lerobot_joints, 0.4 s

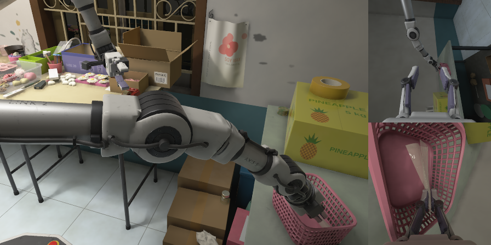R joints 89 13 33 1 -13 89, 846 -433 718, 65 -15 -74, 72 -17 67, 5. L joints 126 15 109 74 -79 -73, 510 110 948, 0 -99 -11, 0 11 -99, 50. Torso joints 565. Camera 300 -670 1253, 42 75 -50, 88 -47 4
{"right_j1.pos": 88.7, "right_j2.pos": 13.3, "right_j3.pos": 33.4, "right_j4.pos": 1.1, "right_j5.pos": -13.0, "right_j6.pos": 89.2, "right_grip.pos": 5, "left_j1.pos": 125.7, "left_j2.pos": 14.9, "left_j3.pos": 108.6, "left_j4.pos": 74.0, "left_j5.pos": -79.4, "left_j6.pos": -72.5, "left_grip.pos": 53, "t1.pos": 564.6}

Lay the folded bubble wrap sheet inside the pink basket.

{"right_j1.pos": 93.3, "right_j2.pos": 13.8, "right_j3.pos": 42.0, "right_j4.pos": -1.6, "right_j5.pos": -9.1, "right_j6.pos": 90.8, "right_grip.pos": 23, "left_j1.pos": 125.7, "left_j2.pos": 14.9, "left_j3.pos": 108.7, "left_j4.pos": 74.0, "left_j5.pos": -79.4, "left_j6.pos": -72.5, "left_grip.pos": 53, "t1.pos": 564.7}
